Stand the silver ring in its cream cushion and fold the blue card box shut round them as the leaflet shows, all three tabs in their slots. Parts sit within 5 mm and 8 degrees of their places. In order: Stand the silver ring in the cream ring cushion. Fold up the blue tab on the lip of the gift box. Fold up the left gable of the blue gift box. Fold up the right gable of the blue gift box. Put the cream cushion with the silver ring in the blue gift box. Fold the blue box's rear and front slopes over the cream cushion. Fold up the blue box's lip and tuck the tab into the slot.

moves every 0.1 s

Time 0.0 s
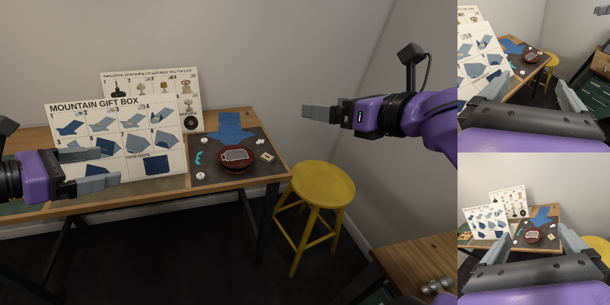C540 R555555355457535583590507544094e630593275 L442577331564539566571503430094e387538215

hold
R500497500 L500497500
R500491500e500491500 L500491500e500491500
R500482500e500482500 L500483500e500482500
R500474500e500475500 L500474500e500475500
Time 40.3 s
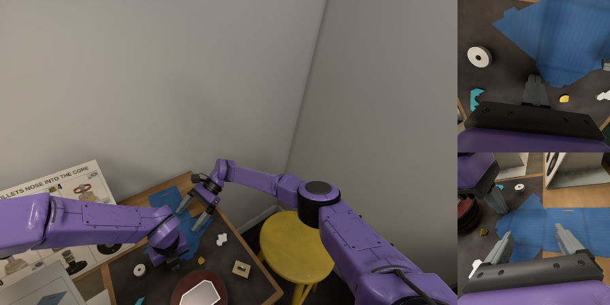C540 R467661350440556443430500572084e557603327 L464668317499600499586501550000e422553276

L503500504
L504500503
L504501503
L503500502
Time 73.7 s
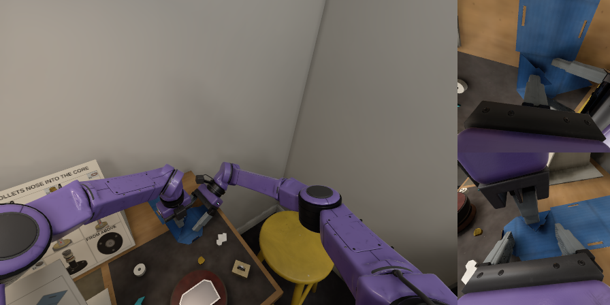C540 R468664353434553446437500577084e558606326 L461661349500600500576500565000e430566282

L474469479500500500514e474461482
L476479472504501504508
R501510501 L486486468510503508505
R501503501 L506493469518506515500
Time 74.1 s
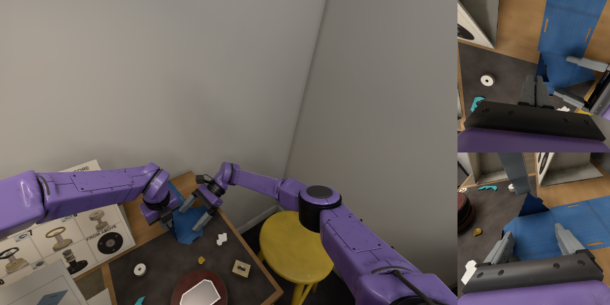C540 R468664354434553446437500577084e558606327 L455652340495600506577500564019e423551276

R503495502503500497503 L523499476524507519522
R510487510509500489500 L535507493528508521500e574472499
R516480518514499482496 L539511509528507520500e571497508
R515484516513499484500 L530509512520505514500e533516514
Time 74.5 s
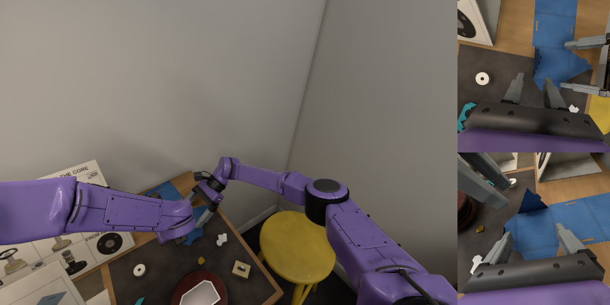C540 R471661356441564451436500577083e561600328 L464653335473589537582501557041e442540273

R507492509 L516505508511503506500e489525514
R501499503503500496500 L503502504e461531513
Le452535510
R499500500 Le454539508
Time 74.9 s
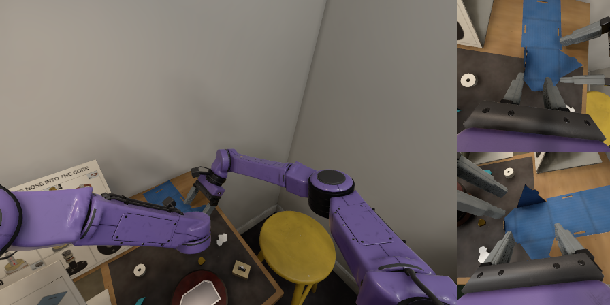C540 R473659358447572456436500577083e563596329 L469654337470584546584500554041e435550277

Le457543505
R502499501501501498482 L502502502503499502515e470544505
R507497508505507490500 L508512511511500507500
R513495515509514482473 L513521520518502511500
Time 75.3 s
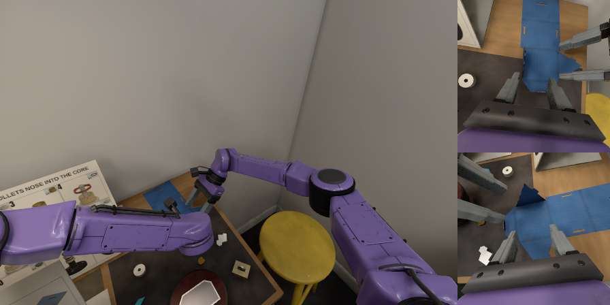C540 R474659359449575459438501579065e563594329 L469655338468581549584500555056e425564280

R519495519511520477500 L514527519517503511500
R521496520511524477485 L509527513513502508500
R518498518509527478500 L503525506
R515500516507530479490 L499521502
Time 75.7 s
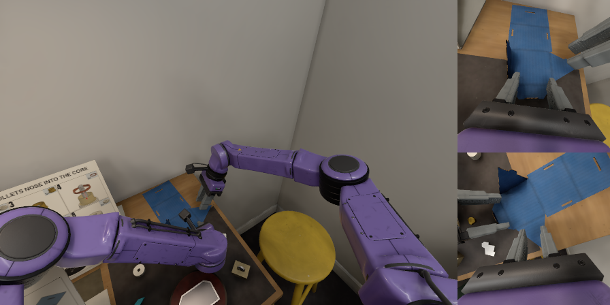C540 R479657366463591481463504593029e566585330 L472664344461567563585500553056e435572284

R513502514504531481500 L498514500
R513504513502533484493
R513506513500534486500
R511507511499534488497
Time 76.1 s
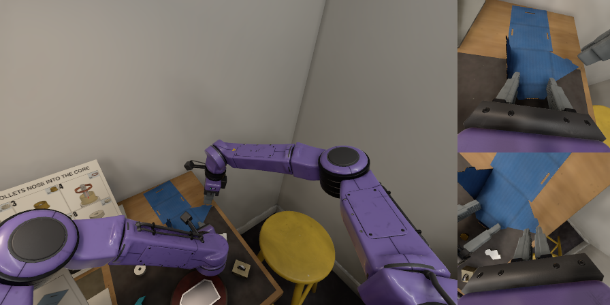C540 R485658371479598496502504600012e564580332 L472665345460565565585499553056e437573285

R509507509498535489500
R508508508498535491500
R509508508498535491500
R508510508497535492492
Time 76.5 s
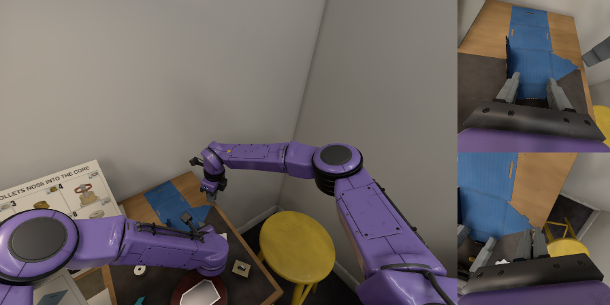C540 R488660373490600501544504590008e561579332 L472665345460565565585499553056e437573285

R508513507497534492500
R507517506497531493500
R504519504499521495500
R502518503
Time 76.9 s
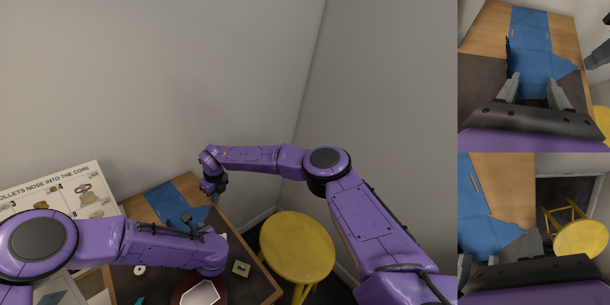C540 R491665375499600500574501567000e556581332 L472665345460565565585499553056e437573285

R500513502
hold
hold
hold
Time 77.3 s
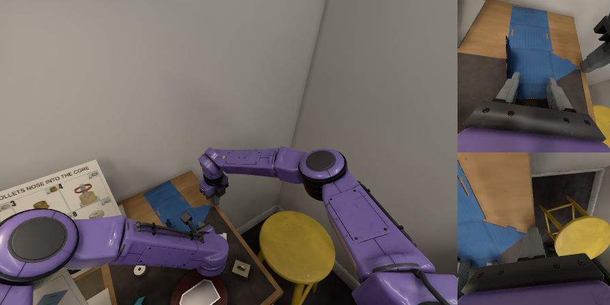C540 R491668375500600500576500565000e555582332 L472665345460565565585499553056e437573285

R500502502499500500500
R499502502
R498503502
R496503502
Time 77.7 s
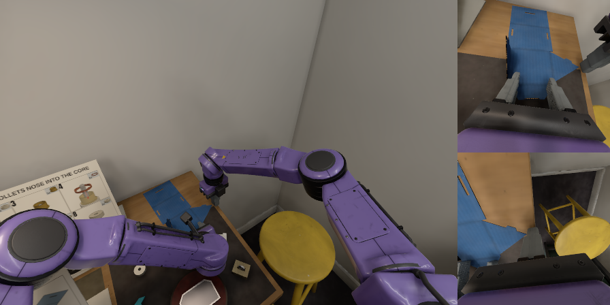C540 R491668375500600500576500565000e555583332 L472665345460565565585499553056e437573285

R493503500
R492503499
R493503499
hold
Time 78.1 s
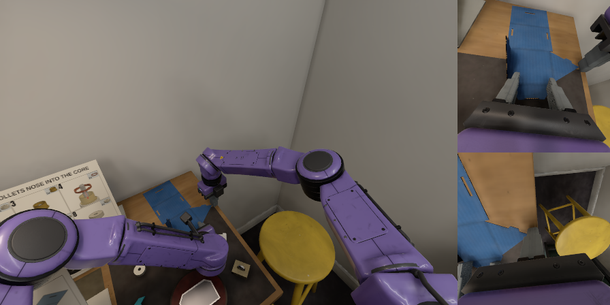C540 R489668374500600500576500565000e554583331 L472665345460565565585499553056e436573285

hold
R496502500
R496501500
R496499500
R496497500
R496494499
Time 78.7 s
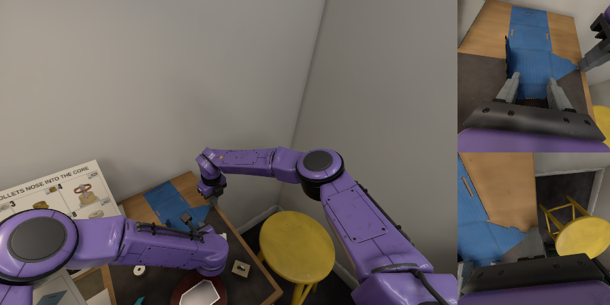C540 R489667374500600500576500565000e554582331 L472665345460565565585499553056e436573285

R495491499
R494487498
R493484497
R490480495
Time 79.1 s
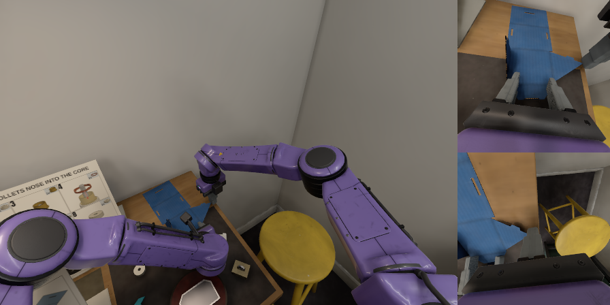C540 R488663374500600500576500565000e554580331 L472665345460565565585499553056e436573285

R487477492
R480476486
R474479481
R468488476
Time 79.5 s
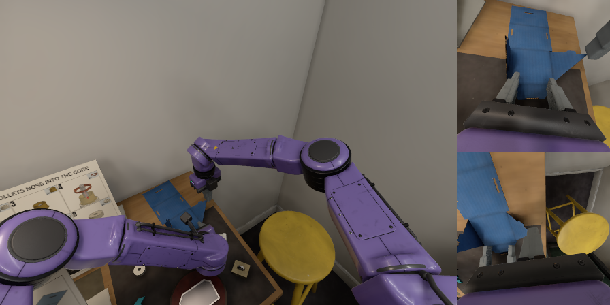C540 R483654369500600500576500565000e553575331 L472665345460565565585499553056e436573285

R465497476
R466505476
R468514476
R474523480500501500500 L498511500
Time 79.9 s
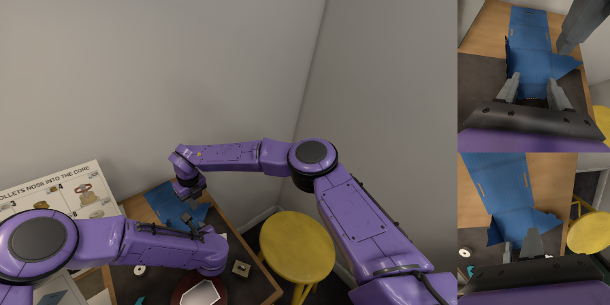C540 R472654360500600500576500565000e546575330 L472665345460565565585499553056e437573285

R480528486
R487530492
R492528496
R496519499
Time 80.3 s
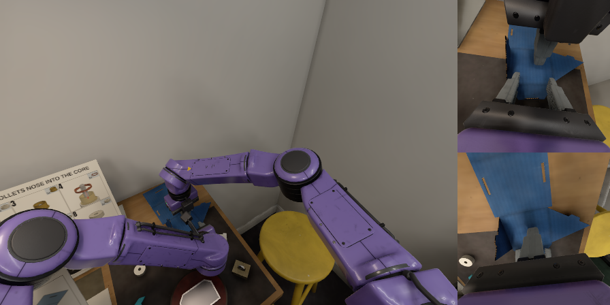C540 R467664355500600500576500565000e541581329 L472665345460565565585499553056e437573285

R499510501
hold
hold
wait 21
R499503504
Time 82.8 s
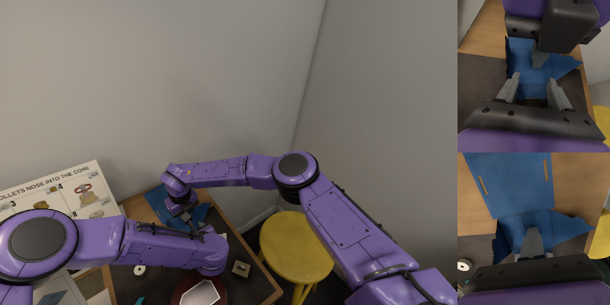C540 R466666355500600500576500565000e540582329 L472665345460565565585499553056e437573285

hold
hold
hold
R511489512
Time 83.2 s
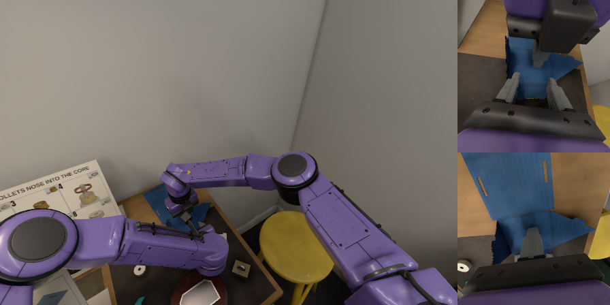C540 R466666355500600500576500565000e540582329 L472665345460565565585499553056e437573285

R524477523
R536475533
R542484536
R545492538
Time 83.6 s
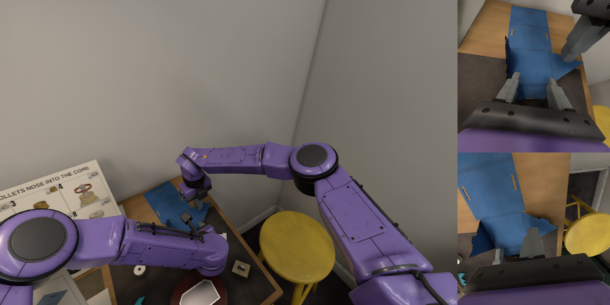C540 R479658366500600500576500565000e549578331 L472665345460565565585499553056e437573285

R544497538
R536505532
R526513523
R512520512
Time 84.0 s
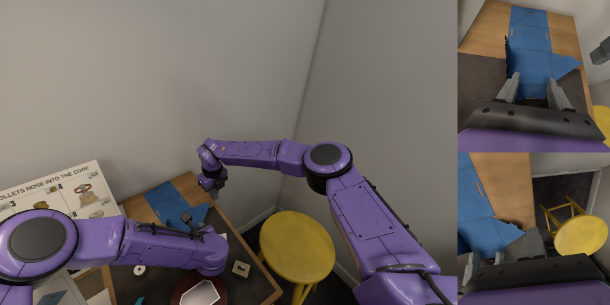C540 R491660376500600500576500565000e556578332 L472665345460565565585499553056e437573285

R501521503
R493516497
R490507494
R490497494
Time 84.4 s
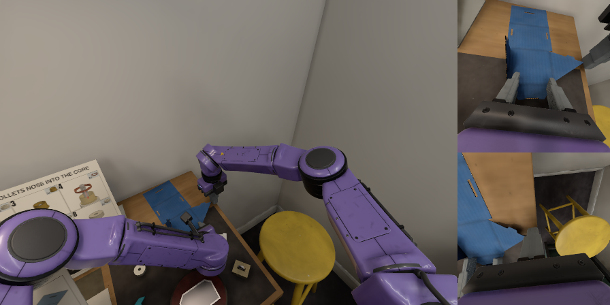C540 R489664374500600500576500565000e555581331 L472665345460565565585499553056e437573285

R491489495
R490482494
R486478491
R479477485
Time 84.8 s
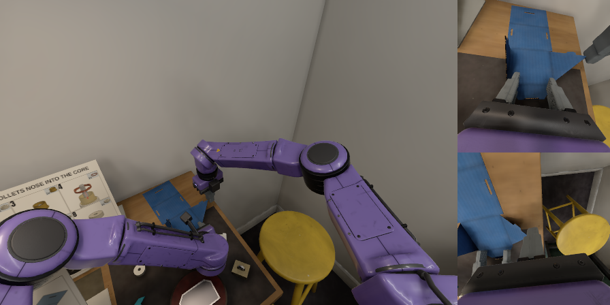C540 R486657372500600500576500565000e554577331 L472665345460565565585499553056e436573285

R473480481
R468488476
R466497475
R467506476
